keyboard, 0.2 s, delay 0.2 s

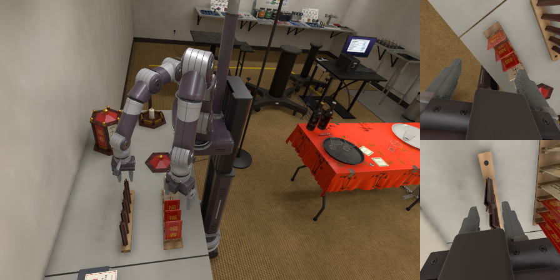R -284 886 739, 0 100 -1, 98 0 18, 40. L -23 744 547, 0 100 0, -82 0 57, 94. Base. Camera 1105, 8 63 77, 99 -13 0

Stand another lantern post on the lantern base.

R> f22
